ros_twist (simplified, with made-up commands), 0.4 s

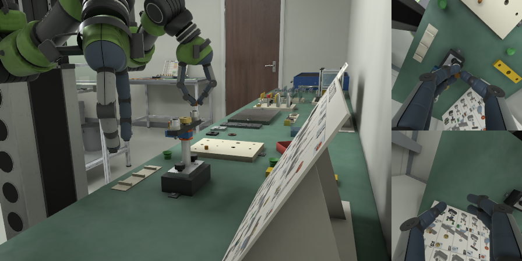R 442 -348 212, 0 0 -100, -50 87 0, 38, tips 0 -28 145, 12 27 147, -12 27 147. L 391 46 208, -2 -2 -100, 87 50 -3, 2, tips 0 15 145, 12 -2 146, -12 -6 146. Base. Camera 711 -693 313, -39 89 -23, 92 39 -3

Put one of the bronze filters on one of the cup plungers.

right_twist: {linear: {x: -0.001, y: 0.001, z: 0.000}, angular: {x: 0.00, y: 0.00, z: 0.00}}
right_gripper: {position: 0.038}
right_thumb: {thumb_x: 0.000, thumb_y: 0.000, thumb_z: 0.000}
right_index: {index_x: 0.000, index_y: 0.000, index_z: 0.000}
right_middle: {middle_x: 0.000, middle_y: 0.000, middle_z: 0.000}
left_twist: {linear: {x: 0.000, y: -0.008, z: -0.012}, angular: {x: -0.05, y: -0.06, z: 0.00}}
left_gripper: {position: 0.000}
left_thumb: {thumb_x: 0.000, thumb_y: 0.000, thumb_z: 0.000}
left_index: {index_x: 0.000, index_y: 0.000, index_z: 0.000}
left_middle: {middle_x: 0.000, middle_y: 0.000, middle_z: 0.000}
cmd_vel: {linear: {x: 0.000, y: 0.000}, angular: {z: 0.000}}
